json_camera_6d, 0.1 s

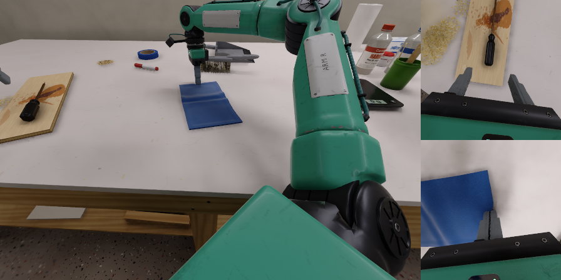R -50 -242 689, 3 81 59, -22 -57 79, 0. L -503 -129 366, -22 30 93, 91 -28 31, 70. Camera 306, 0 -74 -68
{"right": {"position": [-0.050, -0.242, 0.689], "rotation": [-0.974, 0.156, -0.163, -0.223, -0.566, 0.794], "gripper": 0.000}, "left": {"position": [-0.503, -0.129, 0.366], "rotation": [-0.348, -0.913, 0.212, 0.911, -0.276, 0.307], "gripper": 0.070}}

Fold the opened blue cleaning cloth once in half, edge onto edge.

{"right": {"position": [-0.049, -0.245, 0.684], "rotation": [-0.974, 0.157, -0.163, -0.223, -0.566, 0.794], "gripper": 0.000}, "left": {"position": [-0.503, -0.129, 0.366], "rotation": [-0.348, -0.913, 0.211, 0.911, -0.276, 0.306], "gripper": 0.070}}
